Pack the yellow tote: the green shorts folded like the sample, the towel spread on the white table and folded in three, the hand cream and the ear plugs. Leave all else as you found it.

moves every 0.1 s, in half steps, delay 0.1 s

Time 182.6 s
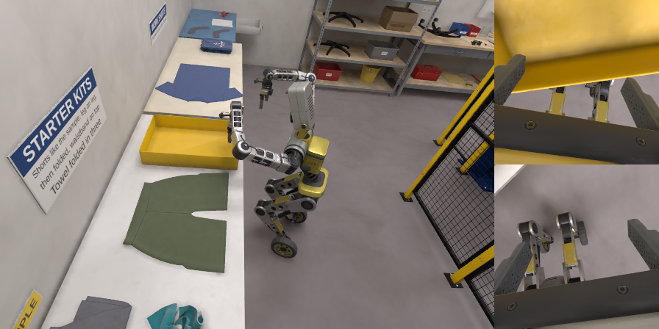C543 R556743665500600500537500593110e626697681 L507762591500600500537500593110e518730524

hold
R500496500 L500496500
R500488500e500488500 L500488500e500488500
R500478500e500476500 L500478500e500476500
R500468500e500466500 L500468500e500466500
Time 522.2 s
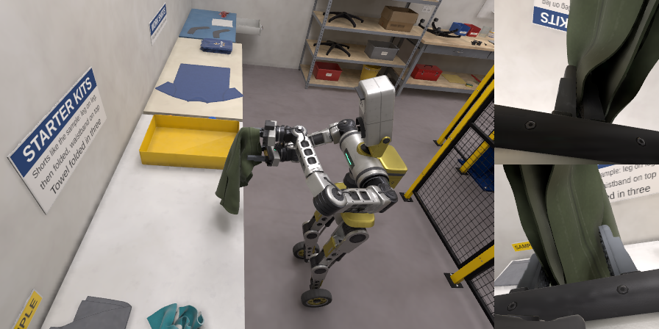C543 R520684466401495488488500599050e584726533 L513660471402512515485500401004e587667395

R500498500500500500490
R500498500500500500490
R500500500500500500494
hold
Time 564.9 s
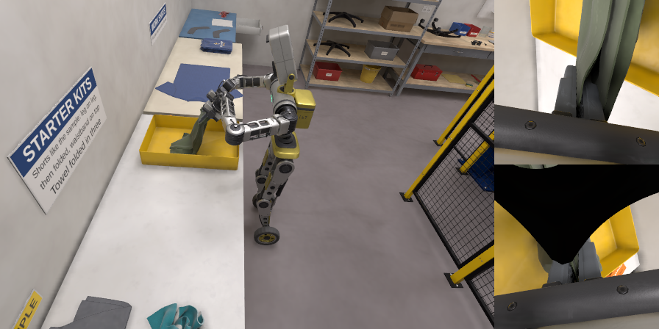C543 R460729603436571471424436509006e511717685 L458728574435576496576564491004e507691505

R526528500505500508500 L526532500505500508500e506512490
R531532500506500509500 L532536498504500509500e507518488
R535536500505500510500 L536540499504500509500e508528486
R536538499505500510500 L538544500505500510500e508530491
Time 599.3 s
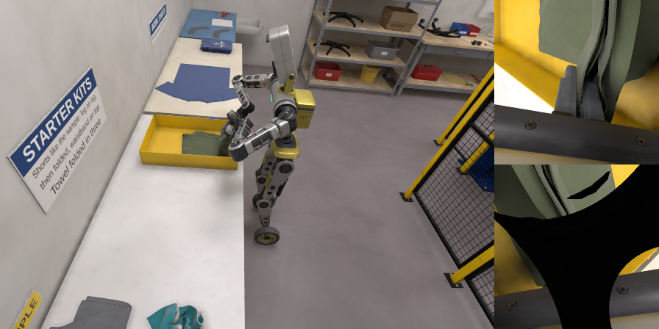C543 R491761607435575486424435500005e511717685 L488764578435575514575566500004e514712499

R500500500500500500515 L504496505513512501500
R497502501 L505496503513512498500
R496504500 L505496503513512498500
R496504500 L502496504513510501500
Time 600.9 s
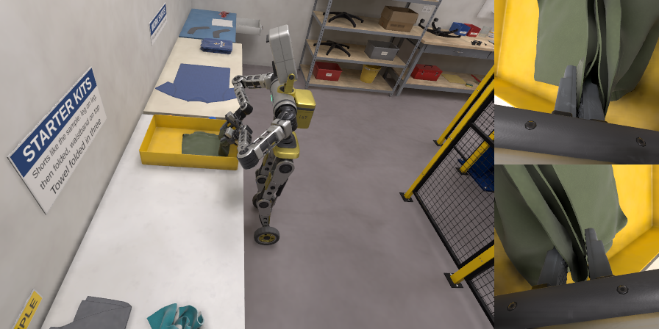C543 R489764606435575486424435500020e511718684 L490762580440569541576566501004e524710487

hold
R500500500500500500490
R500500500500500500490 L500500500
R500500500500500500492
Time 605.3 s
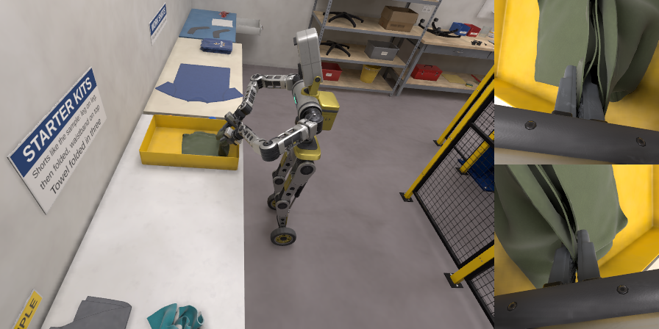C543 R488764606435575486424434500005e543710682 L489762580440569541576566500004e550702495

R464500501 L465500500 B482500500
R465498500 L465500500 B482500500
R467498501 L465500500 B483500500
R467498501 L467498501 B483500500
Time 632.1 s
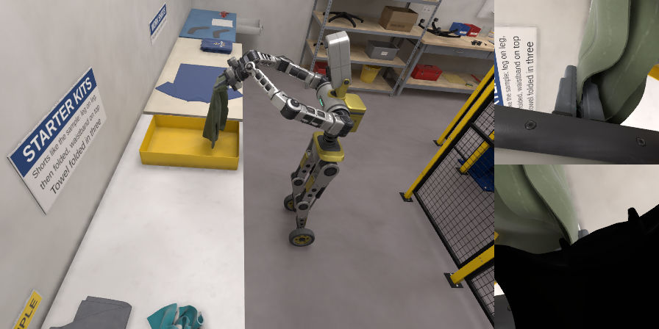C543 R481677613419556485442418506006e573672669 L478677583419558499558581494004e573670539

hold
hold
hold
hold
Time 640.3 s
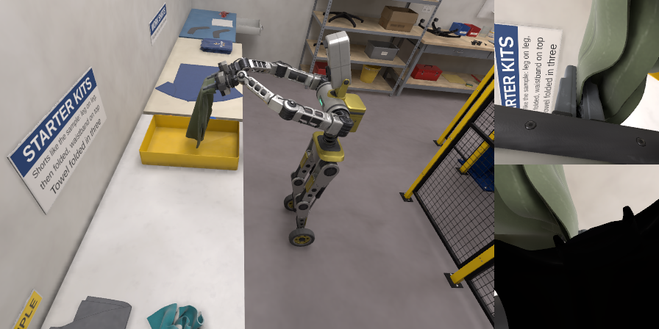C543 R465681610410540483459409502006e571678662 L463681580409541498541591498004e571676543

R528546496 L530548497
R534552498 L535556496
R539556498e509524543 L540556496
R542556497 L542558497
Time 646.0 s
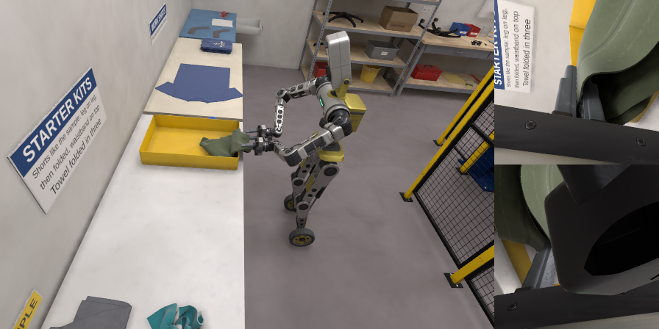C543 R527769607402507480493400500042e590732682 L520768577400507495507600500004e586729517

hold
hold
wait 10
R500506500500500500488
R502510501500500500474
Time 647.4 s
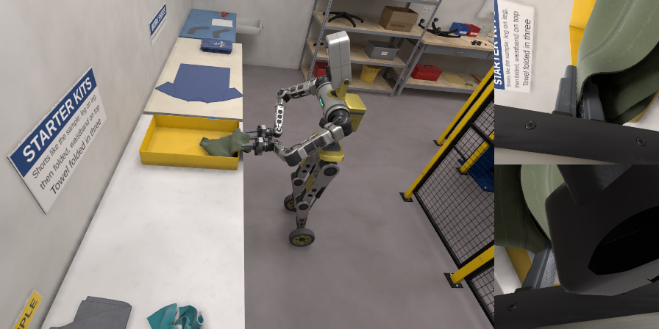C543 R527769607402507480493400500042e590732682 L520768577400507495507600500004e586729517

R504512500
R504510500500500500492
R503510499
R500508500
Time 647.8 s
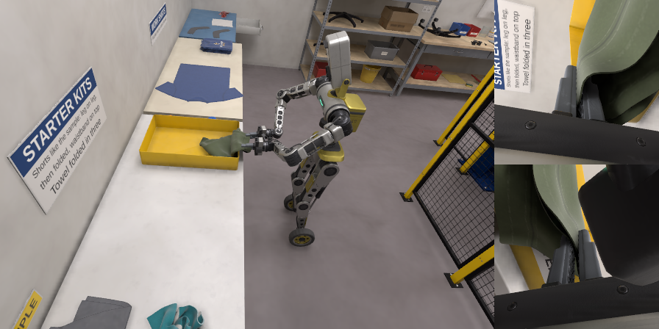C543 R528771607402507480493400500007e591733681 L520768577400507495507600500004e586729517

hold
hold
R500500500500500500495
hold
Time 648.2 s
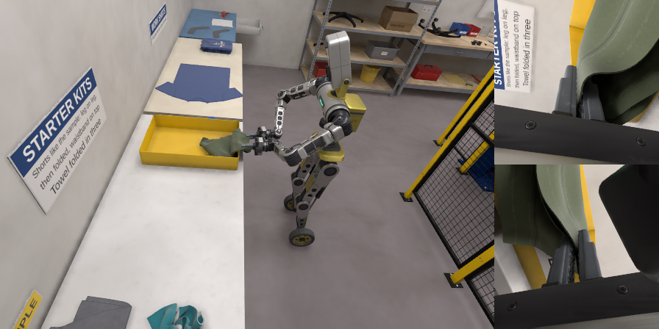C543 R528772607402507480493400500003e591734681 L520768577400507495507600500004e586729517

hold
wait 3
R491490499499500495500
R482480498500500488500 L500498500
R478472498501502487500 L499496502
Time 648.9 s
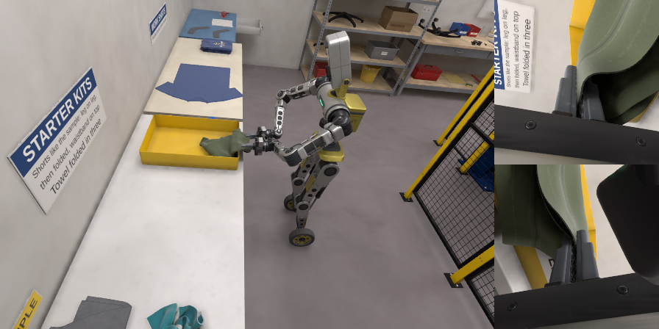C543 R526771607402509480490400500003e590732682 L520768577400507495507600500004e586729517

R478470498499502486500 L499494502
R478468498499502486500e480468506 L499492502
R480464497499502486500 L499490502
R486460496501502487500 L501486503
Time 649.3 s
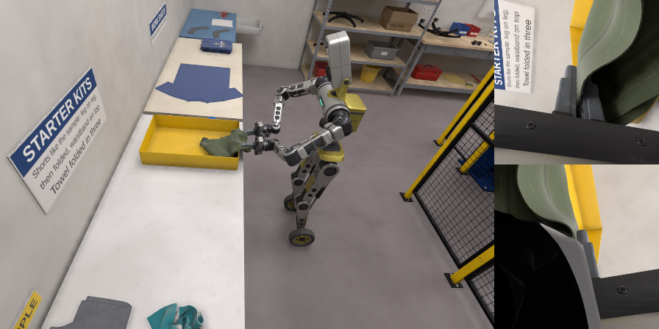C543 R522764607404519481480402500003e586726683 L520766577400507495507600500004e585729517

R491456495501502487500 L503482502
R498446496500502488500 L503476502
R501440494501504491500 L502468504
R506450494501504494500 L504470505
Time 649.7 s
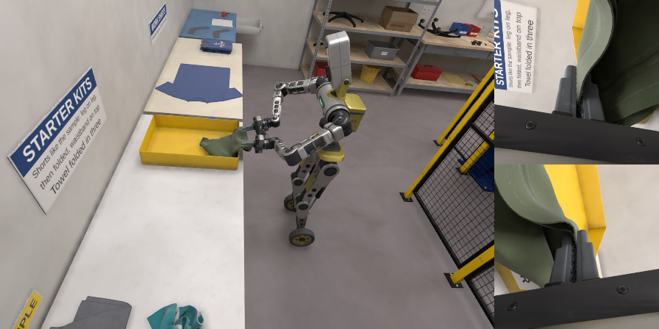C543 R520754606406528483471404500003e584720684 L521762578400507495507600500004e585727516

R513468494e490484496 L508480502
R525494497499500506500e502502501 L516494500
R540516499501500514500e512522500 L522504499
R547530503500500519500 L524514499
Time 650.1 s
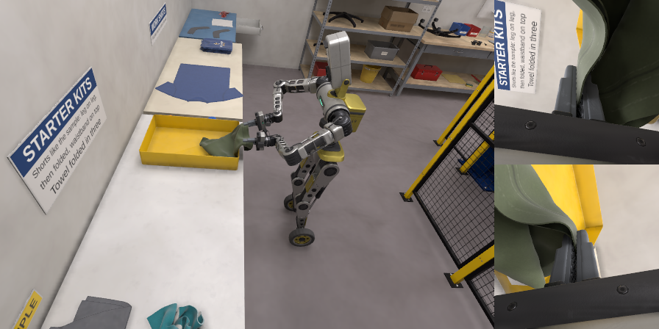C543 R524749605405527484472404500003e584720684 L523759578400507495507600500004e585727515

R547532503499500521500 L524518496
R540536503500500519500 L519518495
R531536503501500517500 L514516497
R525536501501500514500 L511516497
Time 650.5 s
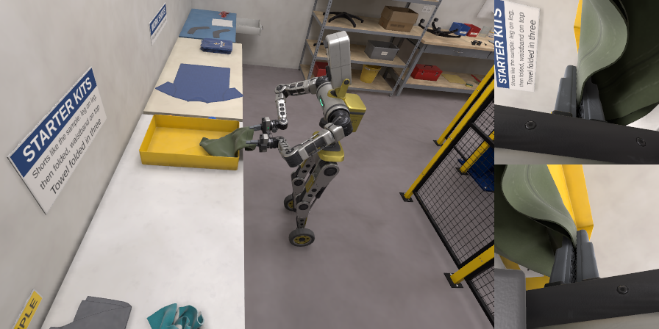C543 R534756606402514484486401500003e588728683 L528762578400507495507600500004e587729515

R520536503501500514500 L510516499e501504503
R518536502500500512500 L508516498e500502504
R515536502501500510500 L505514499
R511534502501500510500 L505514499
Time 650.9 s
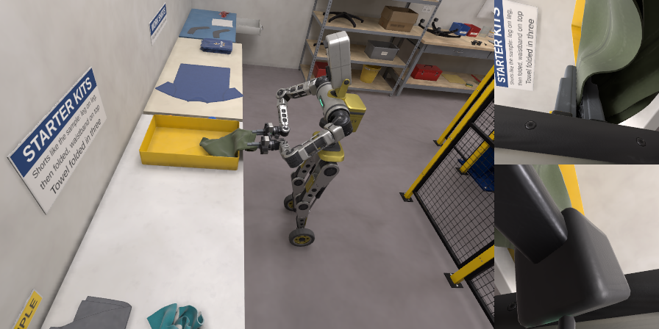C543 R538764606401505484495400500003e591734681 L529766577400507495507600500004e587730515

R508532502499500509500e504516486 L505514499
R504520500
hold
hold
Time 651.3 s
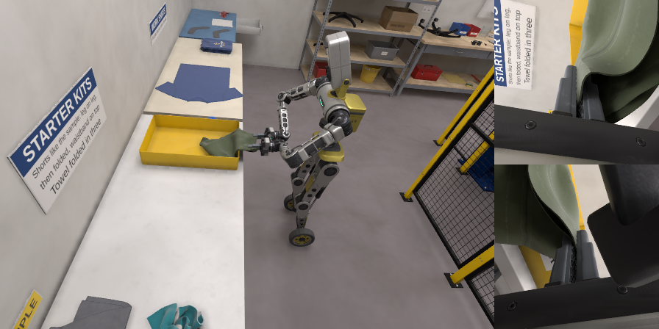C543 R539769606401500484500400500003e592736679 L530768577400507495507600500004e588731516

hold
R495486501500500496500 L497494501
R490472501500500493500 L493488500
R486466501501500491500 L488484500
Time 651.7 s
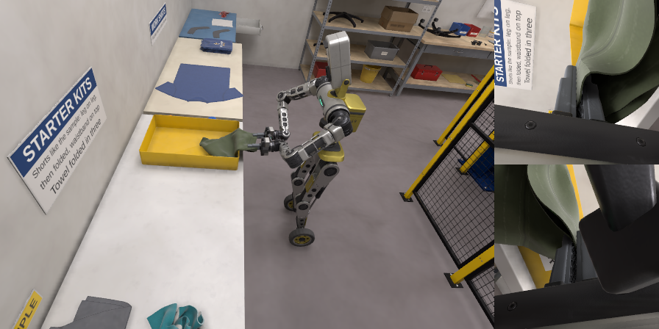C543 R538766606401503484497400500003e591734681 L530767577400507495507600500004e587730515

R486466501502500489500 L486484501
R481462500500500488500 L485482502
R479462499500500488500 L485480502
R475462499500500488500 L483480501
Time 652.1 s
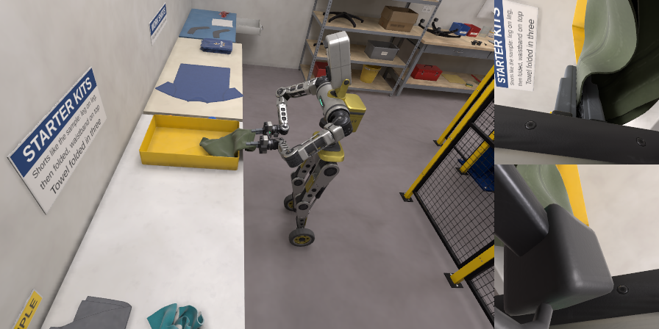C543 R534758606402511484489401500003e589729683 L526763577400507495507600500004e586728515

R471460498500500488500e481464507 L479480499
R464458497499500486500 L474476500
R457456497499500483500 L471472501
R453456497499500483500 L467470503
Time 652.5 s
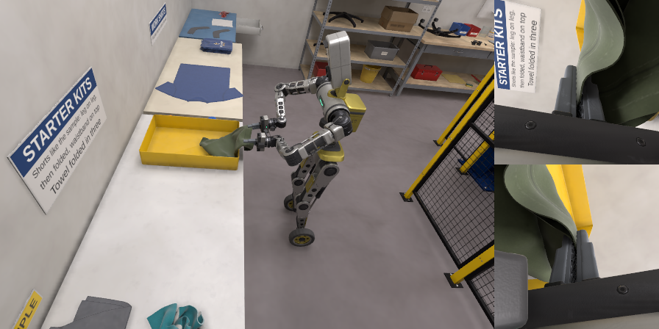C543 R527750606404521484478402500003e585721685 L521758578400507495507600500004e584725515

R450456497500500484500 L466470502
R458466496501500487500 L473476502e487480502
R474480496500500493500 L483488501
R507498497499502502500 L495500501
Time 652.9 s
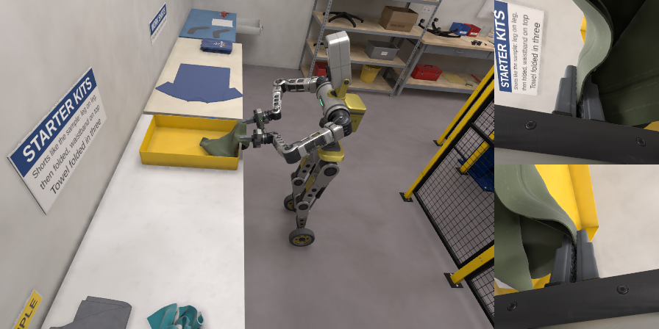C543 R518743605406530484469405500003e581715684 L515753578400507495507600500004e582722515

R533512497501504510500e502516492 L503512499
R553526495502506515500 L507522500
R560534494503508518500 L508528498
R554536496503508518500 L508528498
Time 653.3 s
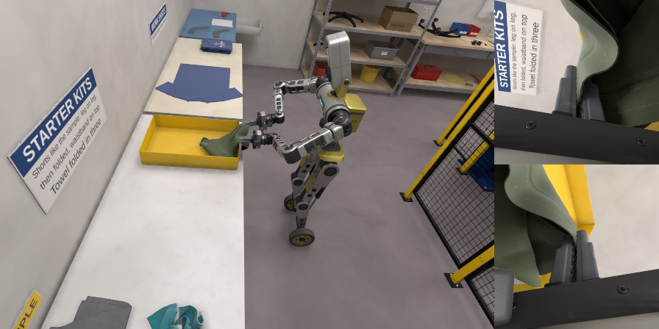C543 R528747604403521489479402500003e583722681 L516757578400507495507600500004e583724516

R543536496501506517500 L507524500
R532538498501504514500 L507522500
R527540498502504513500 L507522500
R524540499500504512500e510526480 L507520500
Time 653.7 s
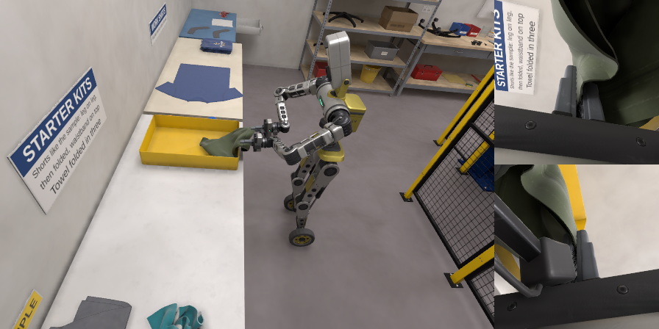C543 R535755604401510492490401499003e586730677 L518762577400507495507600500004e584727516

R524540496501502510500 L509520501
R517540499501502510500 L507518500
R513542498499502509500 L505516499
R510538499500502507500 L505516499
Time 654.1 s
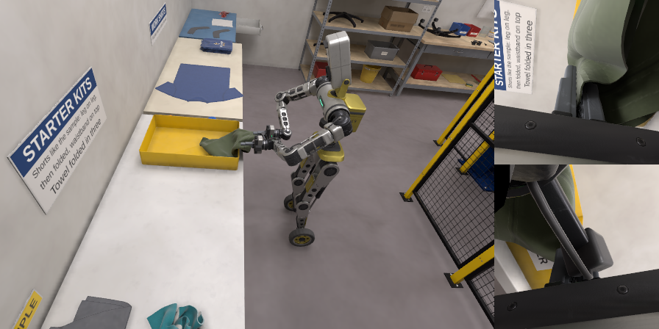C543 R539764603400503494497400500003e589735673 L519766578400507495507600500004e585729517

R508534498501502505500 L505514499
R505522499 L504508498
R502508501499500502500
R502500501 L500500500
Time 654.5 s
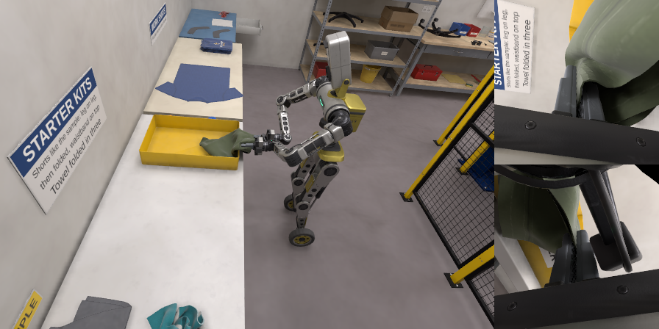C543 R540769603400500495500400500003e591738671 L520768577400507495507600500004e586730518

hold
R502498501 L502498501
R501488503500498500500 L510496499
R504476505500496500500 L518496497e499496495
R507474504500494500500 L524496499
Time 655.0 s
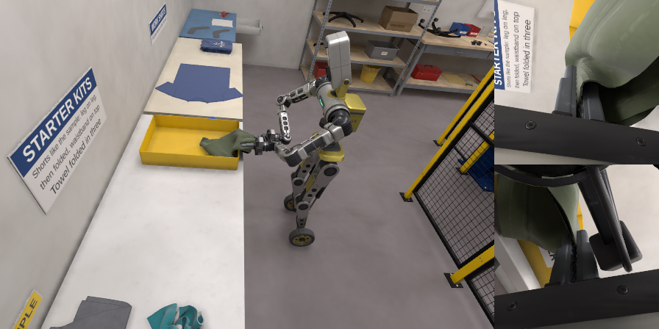C543 R540767603400500494500400500003e590737673 L522768577400507495507600500004e586730517

R509480505502494501500 L524496499
R510492506501494503500 L524500499
R513506506500494504500e500496507 L522502499
R517522503500494507500 L521502501
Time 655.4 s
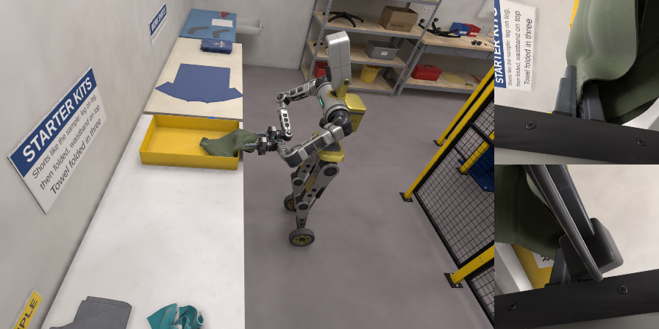C543 R542764605401500490501400500003e590735676 L527767577400507495507600500004e587730516

R518530502501496510500 L516502500
R514536499500496512500 L512502500
R508534498500496512500 L506502501
R502532497500496512500
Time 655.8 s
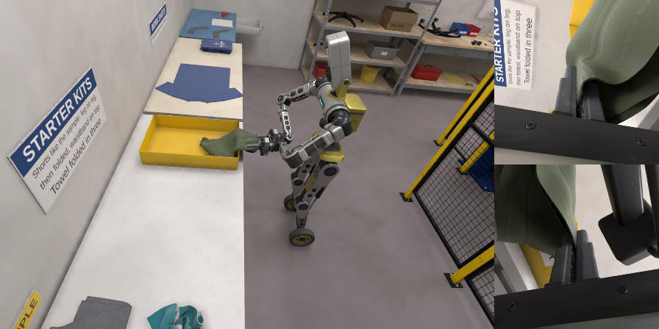C543 R545771605401492486508400500003e593739674 L530768577400507495507600500004e588731516

R498528496500498512500 L500500500
R495526497502498513500
R490524496502498513500
R489522495500500512500
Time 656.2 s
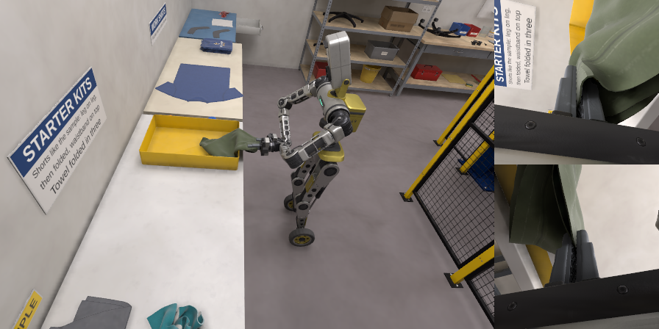C543 R545777604403483485517402499003e594743670 L530768577400507495507600500004e588731516

R489518495499500509517
hold
hold
hold
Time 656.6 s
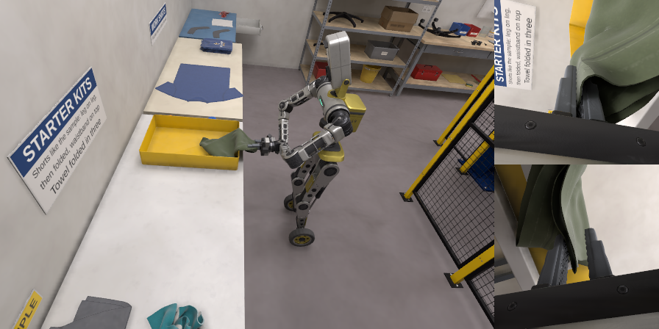C543 R543780603404478484523403500020e595744667 L530768577400507495507600500004e588731516

R500502500502500501516
R503504499
R508506498500498500509
R521508501501494494500e498494511
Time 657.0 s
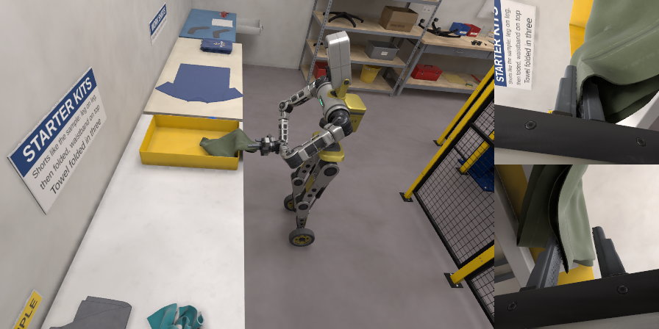C543 R543780603404477484523403500045e596745666 L530768577400507495507600500004e588731516

R534510502503488488515
R543510503503482488500
R547510500503480488515
R543506498501480487500
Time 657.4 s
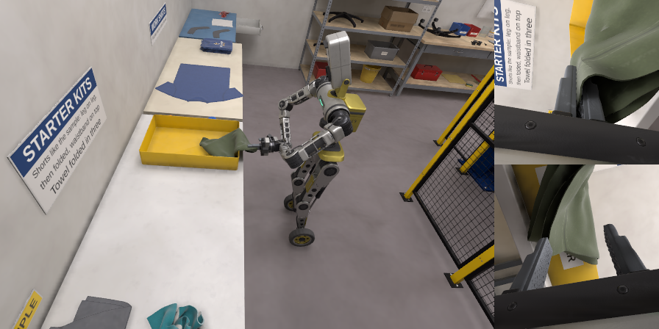C543 R551782604405485474515401500073e596743673 L530768577400507495507600500004e588731516

R535500496501478487505
R521498496502480489500
R512498496502482492500e503484533
R505496496500488496500e507494523
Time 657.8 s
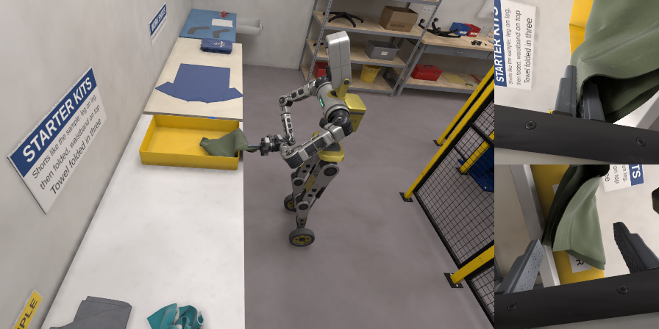C543 R557783603409494460506400500080e595739680 L530768577400507495507600500004e588731516

R503498499
hold
hold
hold
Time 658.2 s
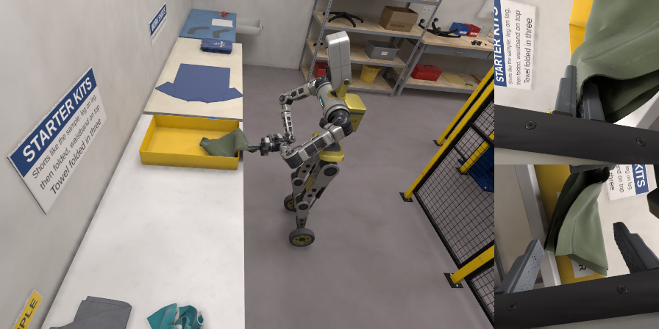C543 R558782603410496457505400500080e596739681 L530768577400507495507600500004e588731516

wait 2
R486502496500502500513
R472504492501504498525
R460504489499504497500
R455502489499504497500
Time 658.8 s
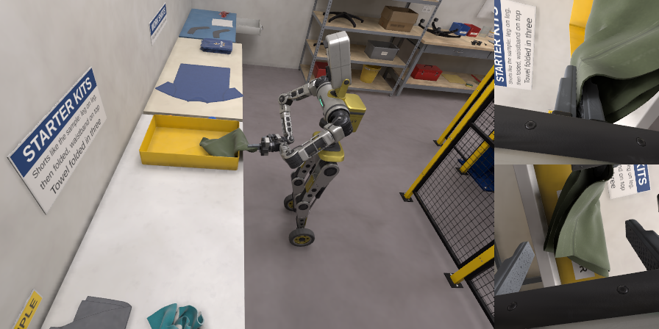C543 R553783601409496458504400500105e595739679 L530768577400507495507600500004e588731516

R451502491499504497500
R448502489499504497500
R446500488e481492477
R448498489e480490479
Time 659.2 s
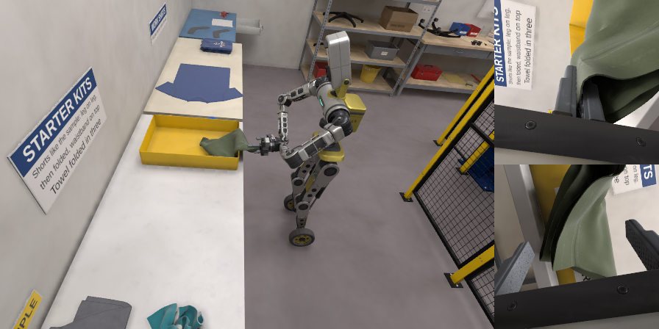C543 R542783599408497461503400500105e592738676 L530768577400507495507600500004e588731516

R450500490e484492481
R453500492e487494483
R459498494
R468496495500500500488
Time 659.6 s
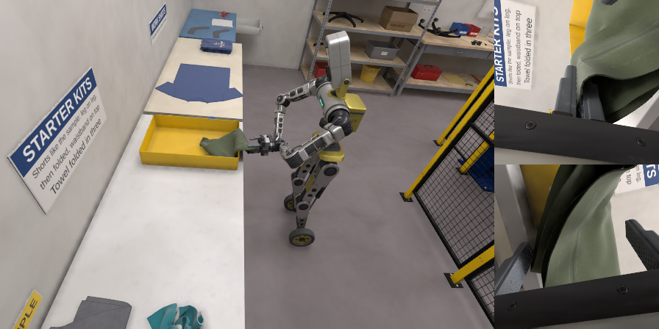C543 R532783597408497461503400500105e589736672 L530768577400507495507600500004e588731516

R483490497
R498484499500500500478
R510480504
R514480504500500500485
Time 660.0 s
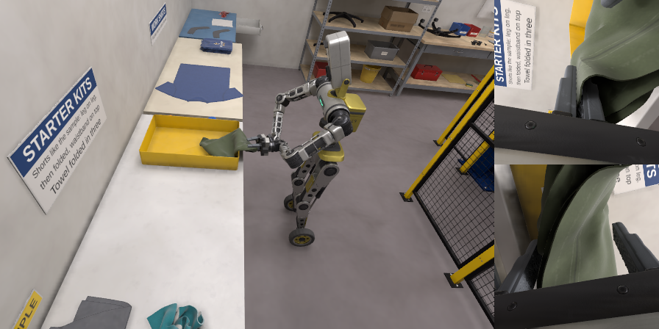C543 R530780597408497461503400500078e588735673 L530768577400507495507600500004e588731516

R514480504
R514480504500500500486
R513480506
R512478507502502501488
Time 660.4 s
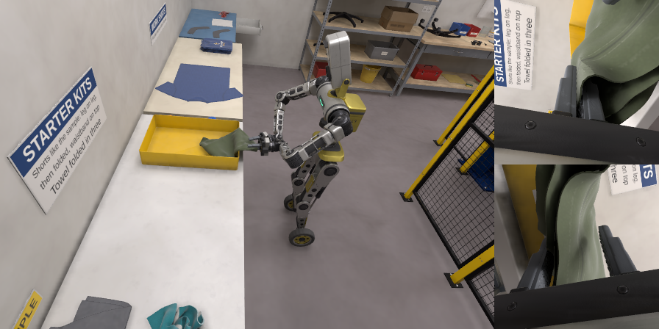C543 R533776598408498461502400500049e588733676 L530768577400507495507600500004e588731516

R509478508
R507478507500500500491
R506480506e494486510
R504484505
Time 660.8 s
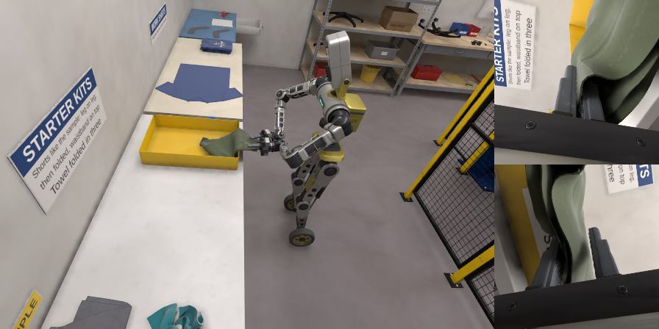C543 R535771599408498461503400500028e588731680 L530768577400507495507600500004e588731516

R502490504
hold
hold
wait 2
R503500502500502500500
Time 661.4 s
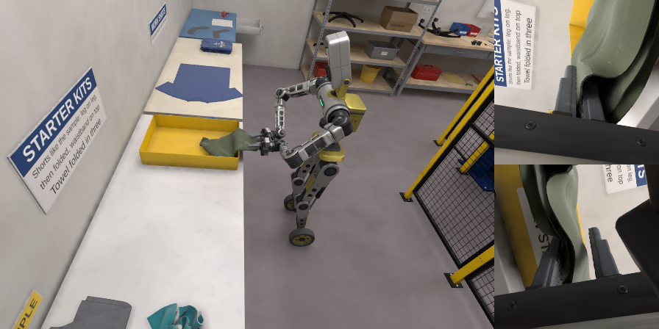C543 R535770600408498461503400500028e588730680 L530768577400507495507600500004e588731516

R507500504500506500500
R509500505498508499500
R511498505498510499500
R512496507498512499500
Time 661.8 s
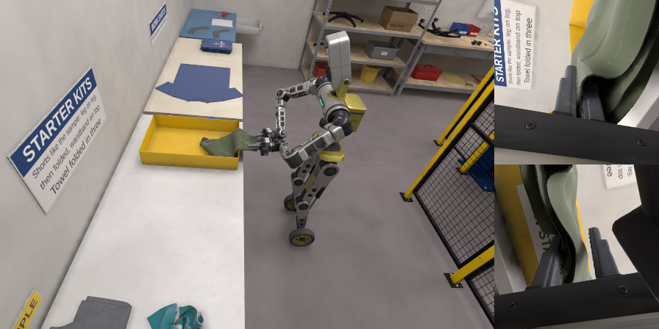C543 R537770601406498466502400500028e589731680 L530768577400507495507600500004e588731516

R512498507501512498500
R510498506501510498500
R510498506499510497500
R509500505498510499500
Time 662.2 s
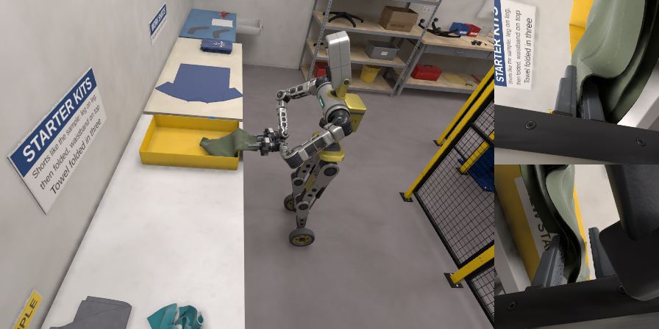C543 R539769602403500474500400500028e590733679 L530768577400507495507600500004e588731516

R508500502500506500500
hold
R502498501500502500500
hold
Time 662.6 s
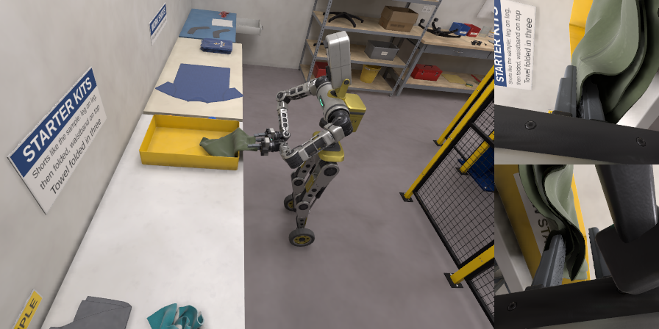C543 R540769603403500477500400500028e591734679 L530768577400507495507600500004e588731516

R500500500
hold
hold
hold
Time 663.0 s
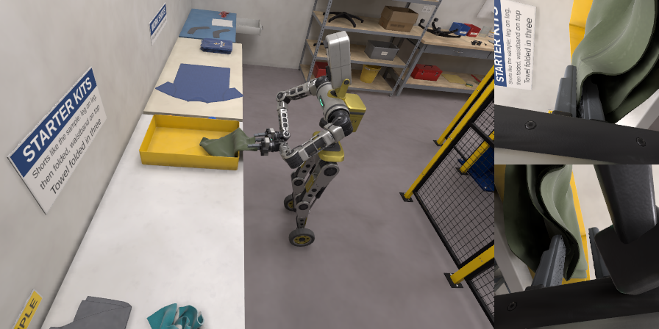C543 R540769603403500477500400500028e591735679 L530768577400507495507600500004e588731516

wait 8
R498502499500500500492
R494506499500500500483
R494510499
R494510499500500500495
R497508498
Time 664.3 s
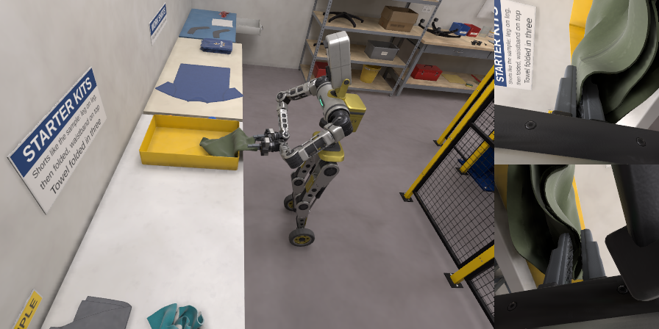C543 R539771603403500477500400500005e591735678 L530768577400507495507600500004e588731516

R498506499500500500503
hold
hold
R500500500500500500495
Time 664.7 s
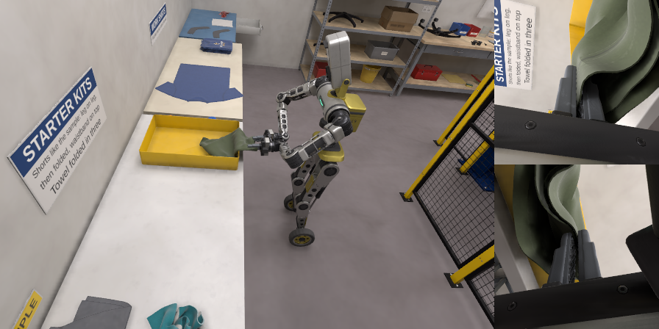C543 R539772602403500477500400500006e591736677 L530768577400507495507600500004e588731516

hold
R500502500
hold
hold
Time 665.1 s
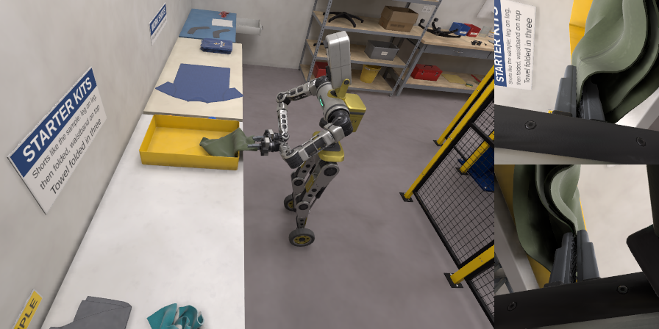C543 R539772602403499478500400500004e591736677 L530768577400507495507600500004e588731516

hold
hold
R507484507500500496500 L505488499501502498500
R514468511500500493500e494478525 L510478499500502496500
R517456515501500491500 L512470500500504496500
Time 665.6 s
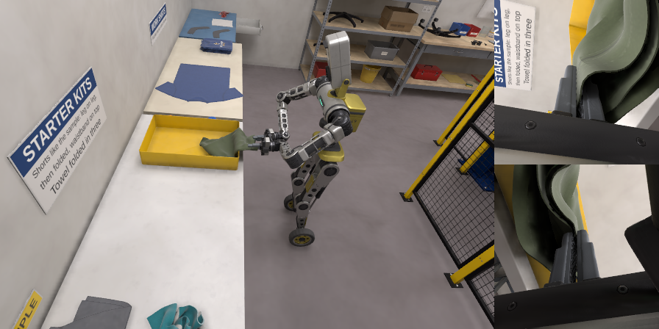C543 R541769604403502477497400500004e590734680 L531765577400508496508600500004e588730514

R514454516500500488500 L509468501501504494500
R511450513499500486500 L503466499501504491500
R505448510499500486500 L498464499500504488500e490470482
R498448511500502484500 L489466498501504487500e487464483
